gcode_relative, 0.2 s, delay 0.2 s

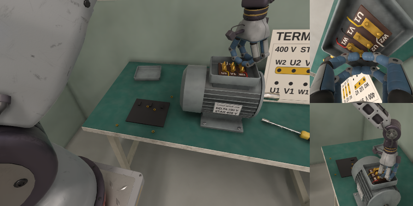R 796 -370 228, 2 -13 -99, 79 61 -6, 4, tips 18 -11 131, 18 10 130, -18 6 130, -18 -6 130. Base. Camera 226 -214 535, 70 24 -68, 25 -96 -7

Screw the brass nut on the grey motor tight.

G91 G1 X-2.1 Y-1.0 Z0.6 A-0.7 B1.5 C-7.7 S0.0
